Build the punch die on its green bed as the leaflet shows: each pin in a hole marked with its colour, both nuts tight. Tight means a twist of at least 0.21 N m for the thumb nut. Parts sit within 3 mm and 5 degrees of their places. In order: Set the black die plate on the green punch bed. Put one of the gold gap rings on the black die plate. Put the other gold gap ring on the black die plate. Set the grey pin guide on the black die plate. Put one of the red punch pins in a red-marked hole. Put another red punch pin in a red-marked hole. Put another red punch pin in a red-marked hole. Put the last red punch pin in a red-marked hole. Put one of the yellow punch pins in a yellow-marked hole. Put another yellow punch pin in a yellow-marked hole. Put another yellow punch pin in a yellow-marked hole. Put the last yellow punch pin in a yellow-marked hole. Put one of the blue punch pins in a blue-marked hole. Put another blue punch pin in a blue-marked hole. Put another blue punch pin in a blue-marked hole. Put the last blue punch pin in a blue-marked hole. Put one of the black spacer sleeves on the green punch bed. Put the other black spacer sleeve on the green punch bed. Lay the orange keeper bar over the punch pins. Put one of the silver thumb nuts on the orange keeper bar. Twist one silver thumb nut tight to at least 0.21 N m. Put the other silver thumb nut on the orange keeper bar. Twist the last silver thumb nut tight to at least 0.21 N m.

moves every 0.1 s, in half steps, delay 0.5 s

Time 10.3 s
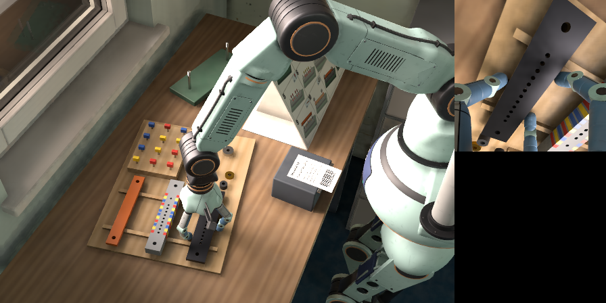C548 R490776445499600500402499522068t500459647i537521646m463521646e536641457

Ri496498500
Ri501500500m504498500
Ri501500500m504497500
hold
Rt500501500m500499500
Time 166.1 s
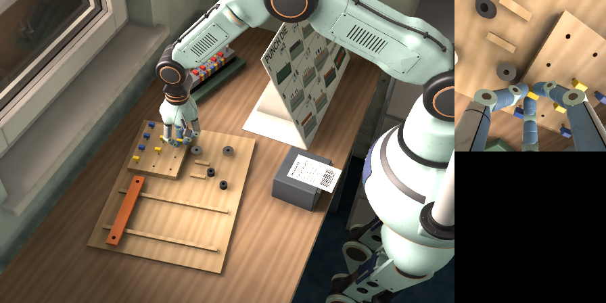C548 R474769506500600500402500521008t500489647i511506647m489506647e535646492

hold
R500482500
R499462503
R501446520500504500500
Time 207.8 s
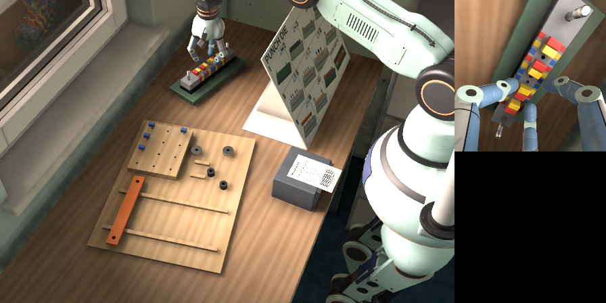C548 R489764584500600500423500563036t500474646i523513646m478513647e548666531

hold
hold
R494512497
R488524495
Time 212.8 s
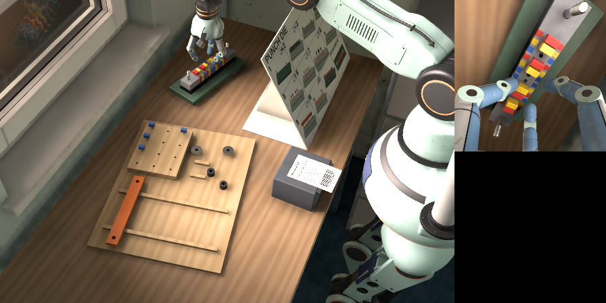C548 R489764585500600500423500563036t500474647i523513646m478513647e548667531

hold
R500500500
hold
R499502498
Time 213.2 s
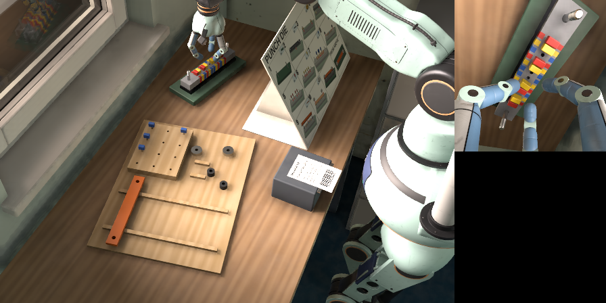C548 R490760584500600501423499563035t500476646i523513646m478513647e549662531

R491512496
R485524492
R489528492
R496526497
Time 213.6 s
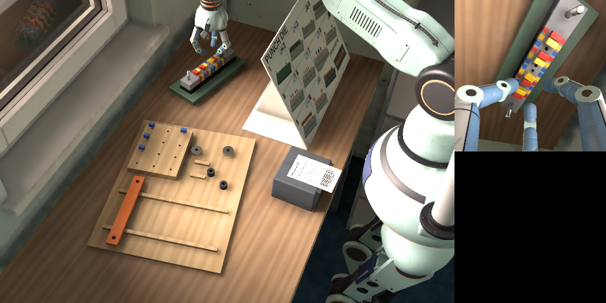C548 R491757585500600500423500563036t500474646i523513646m478513647e550660531

R500520500
R500514500
R498506501
R497502504
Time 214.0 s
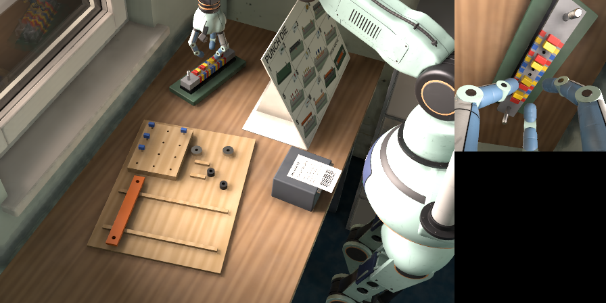C548 R490760584500600500423500563036t500474646i523513646m478513647e549662531

hold
hold
hold
hold
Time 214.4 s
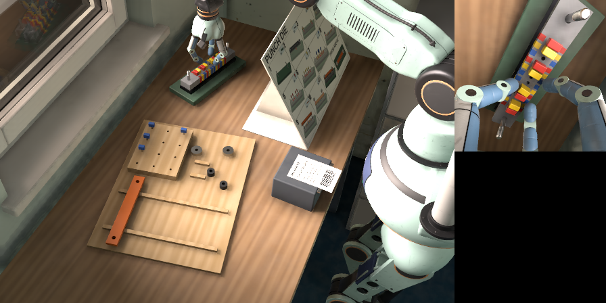C548 R489764584500600500423500563036t500474646i523513646m478513647e548666531

R498500501
R498500501499500498500
hold
hold
hold
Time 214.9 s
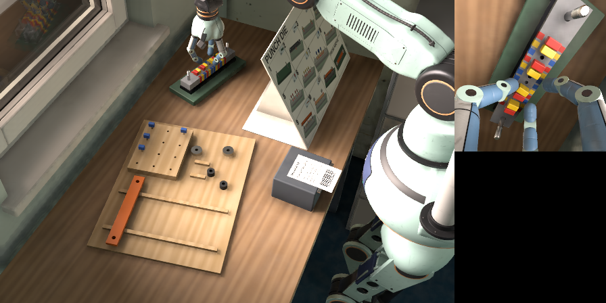C548 R489764584500600500423500563036t500474646i523513646m478513647e548666531

R501500502
R499500503
hold
hold
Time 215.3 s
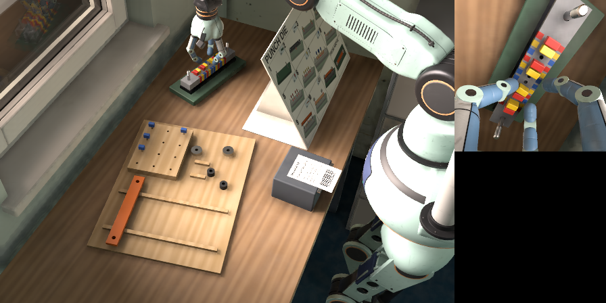C548 R489764584501600500423500563036t500474646i523513646m478513647e548668531

hold
R501500502501500502500
hold
R501500502t500501501
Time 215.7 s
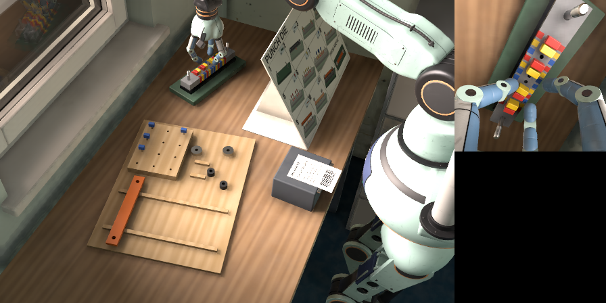C548 R489764585501600500423500563036t500474646i523513646m478513647e548668532

R503500501
R504500498
R503498496
R503488496t500500499
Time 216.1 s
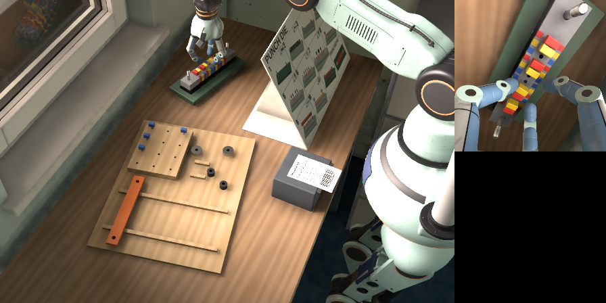C548 R489764585500600500423500563036t500474646i523513646m478513647e548668532

R505476497
R510466501
R513466507
R508478507
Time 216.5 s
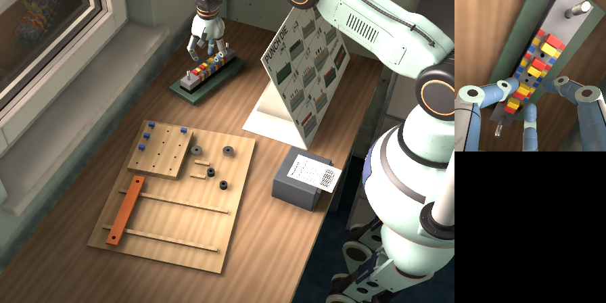C548 R489764585500600500423500563036t500474647i523513646m478513647e548667532

hold
hold
R494488476500496500500t500504500i496498500m505497500
R488478452500492500500
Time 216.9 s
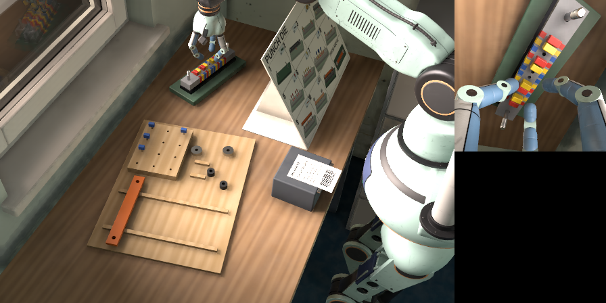C548 R490760584500600501423499563036t500474646i523513646m478513647e549662531

R481480422500488500500t500504500i496498500m505497500
R477490399500482500500t500504500i496498500m504498500
R475496386499478498500t500504500i496498500
R473500383497476499500t500507497i491495496m510494495
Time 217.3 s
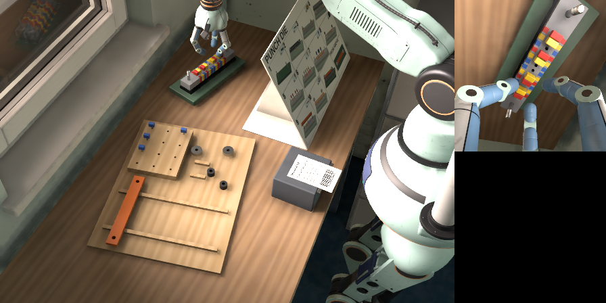C548 R491757585500600500423500563036t500474646i523513646m478513647e550660531

R471506379498474501500t500502500i498499500m501500500
R472510381500474500500t500506497i492495496m509495495
R473514383499474498500t500497502i503501502m497502502
R473518383497476499500t500498502m496502502
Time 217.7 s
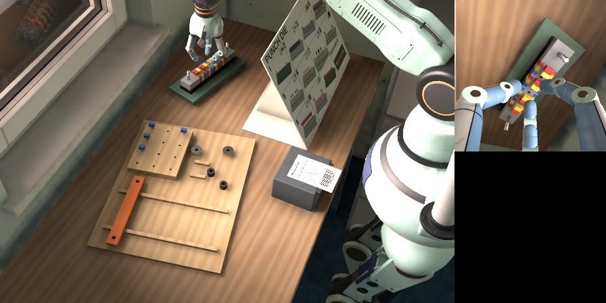C548 R488754569499600501417499556026t500479646i519511646m483510647e548649523

R475522395498480501500t500497502
R480526413498484501500i502501501
R486530437500488500500
R492526464500494500500
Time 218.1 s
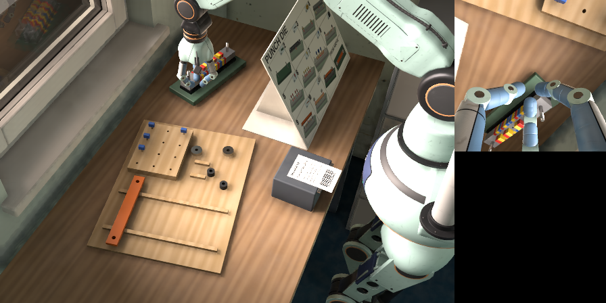C548 R482755543500600501408499539014t500484645i513508645m488507645e544642510

R497518481
hold
hold
hold
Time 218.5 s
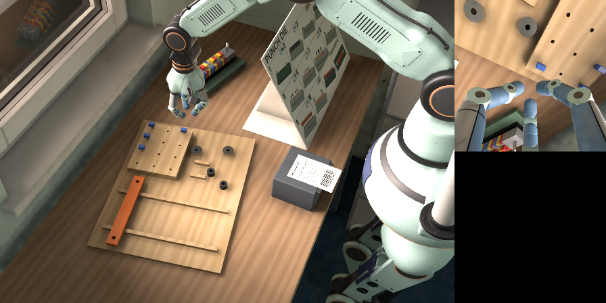C548 R477760521500600500403500524019t500482647i515509646m485509647e539641499

hold
R499510503500498500500
R500520504
R499522503
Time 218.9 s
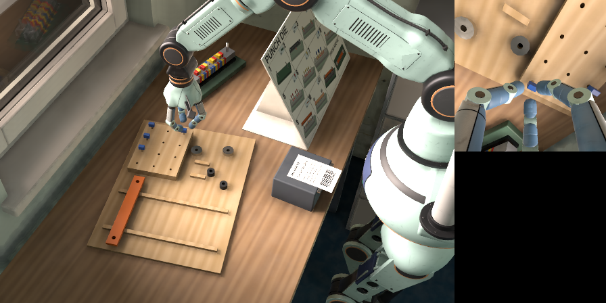C548 R476763515500600500402500522019t500482647i515509646m485509647e537643496

R500518500
R500514500
R500512500
hold
hold
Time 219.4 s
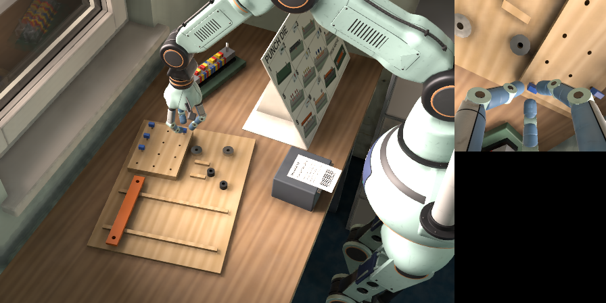C548 R476766516500600500402500521019t500482647i515509646m485509647e537645497

hold
Rt500505500i496498500m505497500
hold
Rt500505500i496498500m505497500
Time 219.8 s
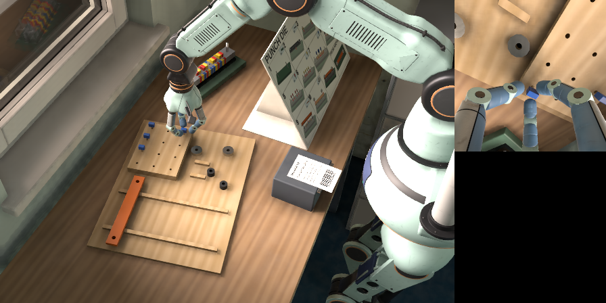C548 R476769516500600500402500521019t500482647i515509646m485509647e536647497

Rt500505500i496498500m505497499
Rt500505500i496498500m505497499
Rt500503500i500500499m501500499
Rt500502498i495497497m505497497
Rt500504497i491495495m509495495
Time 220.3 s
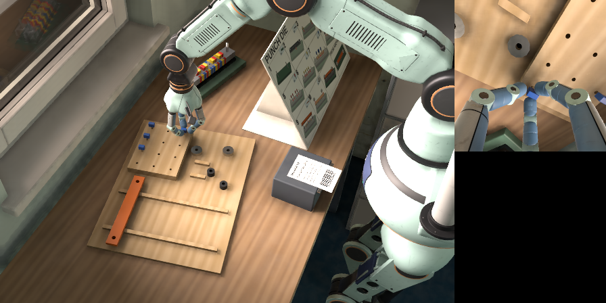C548 R476769516500600500402500521013t500486647i513508647m487507647e536647497

hold
Rt500505498i492496496
Rm508497496
R500490500
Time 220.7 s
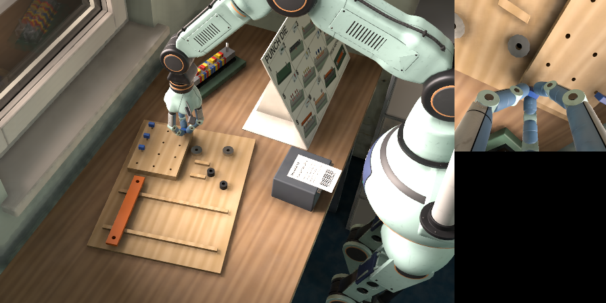C548 R476769516500600500402500521008t500490647i512507647m489506647e536647497

R500472500i492497496
R502452512500504500500
R505436534500510500500
R509436563500516500500
R514446593500522500500
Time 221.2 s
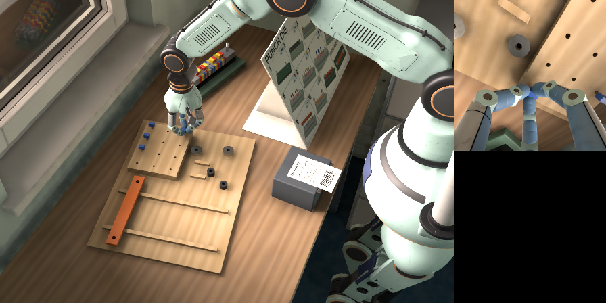C548 R476769516500600500402500521006t500490646i511506646m490505647e536647497

R518462609500528500500
R517474616499530498500
R518486618499530498500
R519494619500530500500t500504498m509498496
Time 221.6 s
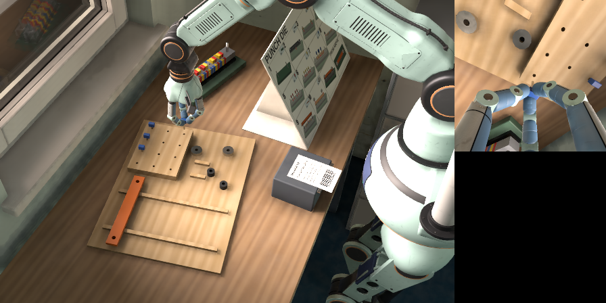C548 R476760519500600500403500524006t500490646i511506646m490505647e539641498

R518500613501528502500
R515508599502522499500
R512516577502516499500
R508522553502510499500
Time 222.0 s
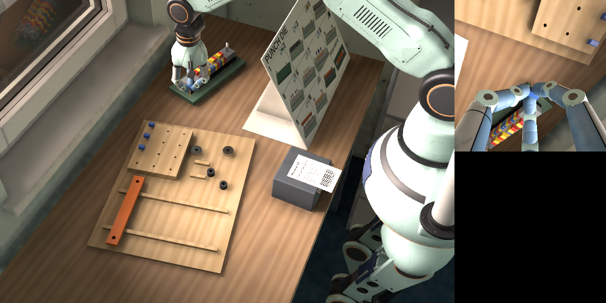C548 R479751538500600500408500540006t500490646i511506646m490505647e544640508

R504518529501506502500
hold
hold
R500500500502500499500
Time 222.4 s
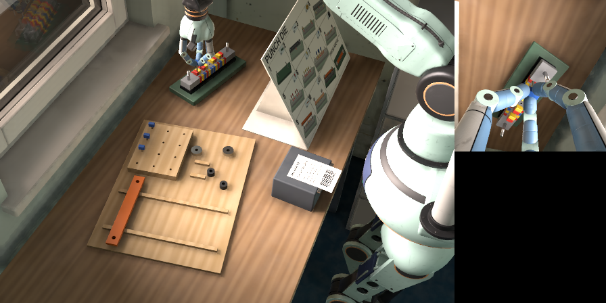C548 R483750565500600499420501560006t500491646i511506646m491505647e546649521

hold
Ri491498496
R501504497500498500500
R503508496500496500500
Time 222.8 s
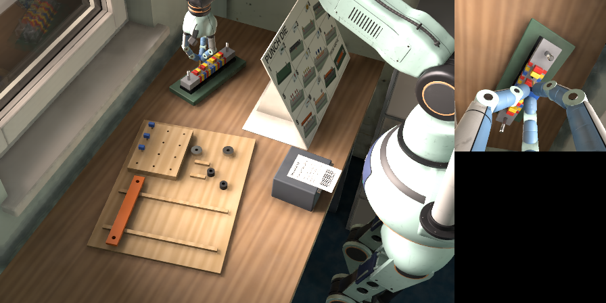C548 R484754573500600499423500564006t500491646i511506646m491505647e547655525

R503512496500496500500
R501514497
R500514500
R499512503
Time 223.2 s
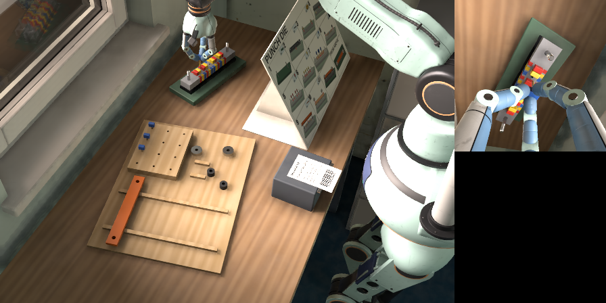C548 R484754573500600500423500564006t500491646i511506646m491505647e547655525

R500510504
R500508504
R499506503
hold
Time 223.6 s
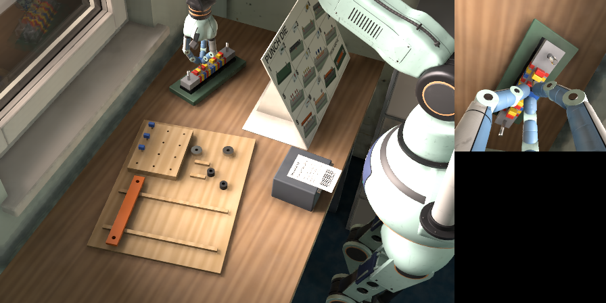C548 R485756572500600500422500562006t500491646i511506646m490505647e546656525

hold
hold
R500502500
R500506500
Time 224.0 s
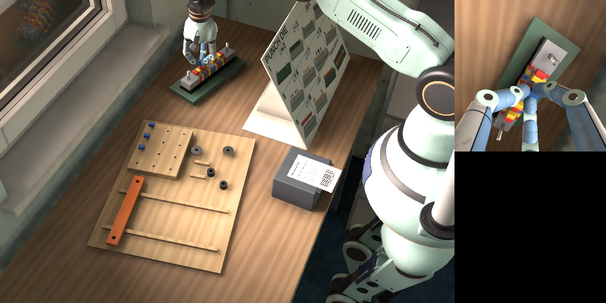C548 R484758573500600500422500562006t500491646i511506646m490505647e546658525

R499510498
R499510498
R500508500
R500508500
R500508500
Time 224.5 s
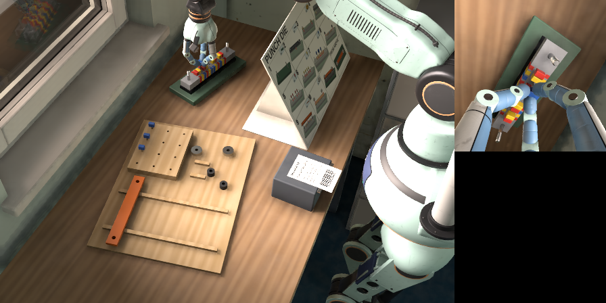C548 R484759573500600500422500562006t500491646i511506646m490505647e546658525

hold
hold
Rt500503499m509499496
hold
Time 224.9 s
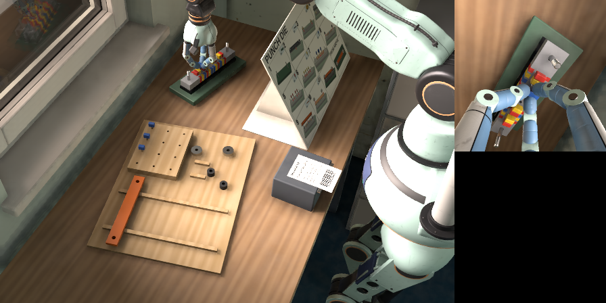C548 R484761573500600500422500562006t500491646i511506646m490505647e546659525

Rt500501499i496499498m505499498
Rt500500499i499500500m500499500
Rt500498500i502501500m498501500
Rt500496500i503502500m496502500
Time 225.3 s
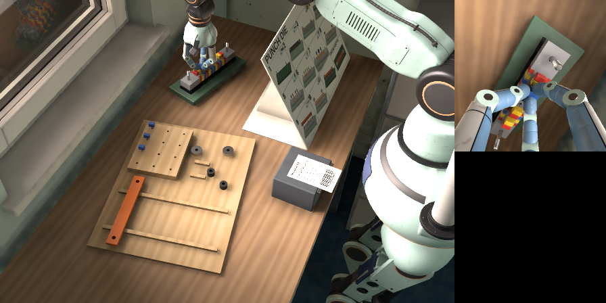C548 R484762573500600500422500562006t500491646i511506646m490505647e545660526

Rt500493500i505503499m494504499
Rm495504500
Ri502501500m497502500
Rt500498501
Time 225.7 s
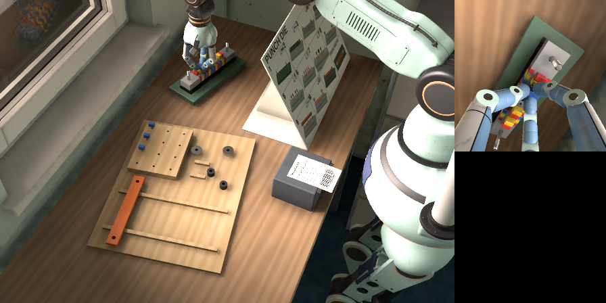C548 R484762573500600500422500562006t500490646i511506647m490505647e545660526

R500486500500498500500
R499462498i499500500
R487448480500494500500
R468454445500488500500
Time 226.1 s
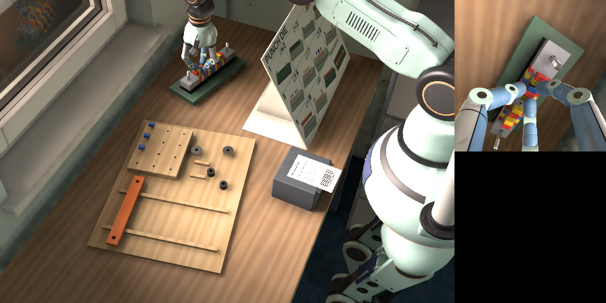C548 R484762573500600500422500562018t500484646i516509646m485508646e545660526

R450468416500482500500
R442484402500478500500
R440498396499474498500
R439506394500472500500
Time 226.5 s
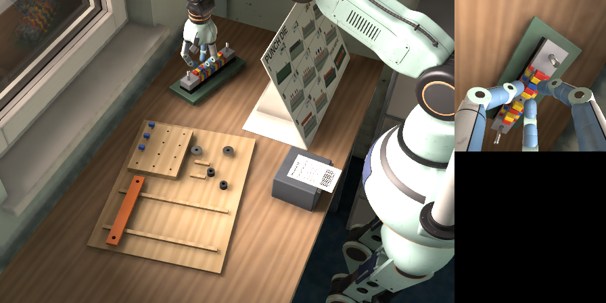C548 R484758573500600500421500561020t500482647i516509646m484509646e546657525

R440516396498472501500
R441524400498474501500
R445532407500476500500
R454536423500480500500
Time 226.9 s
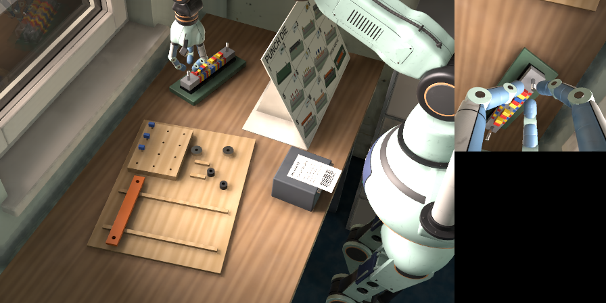C548 R475751557500600500414500551020t500482647i516509646m484509646e542652516

R467538443498486501500
R479538466498492501500
R491530484500496500500
R497514495
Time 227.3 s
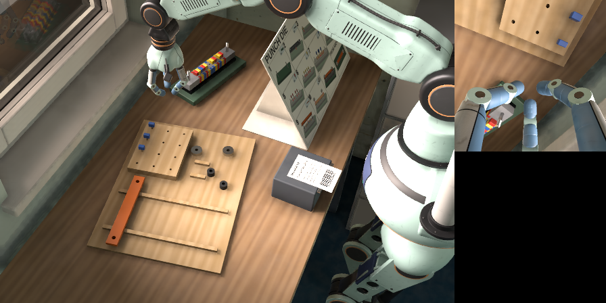C548 R462754534500600500405500533020t500482647i516509646m484509646e535655505

hold
hold
hold
hold
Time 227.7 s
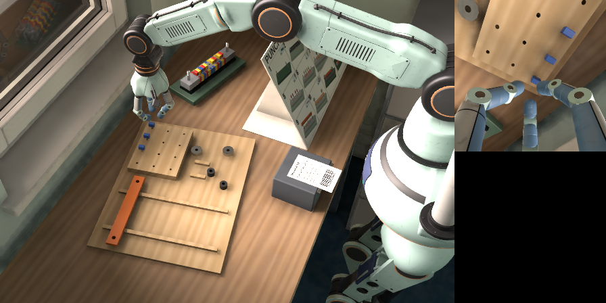C548 R454762521500600500402500522020t500482647i516509646m484509646e530664498

R500510500
R498520501
R498522501
R500518500
R500514500
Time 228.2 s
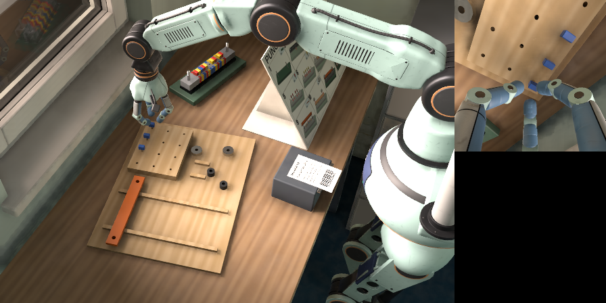C548 R454764521500600500402500521020t500482647i516509646m484509646e530666498

R500510500
R500506500
hold
hold
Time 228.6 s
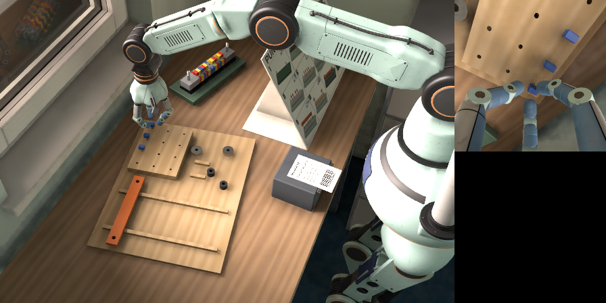C548 R454767521500600500402500521020t500482647i516509646m484509646e529668498

Rt500506500i496498500m504498500
hold
Rt500506500i496498500m504498500
Rt500506500i496497500m504498500
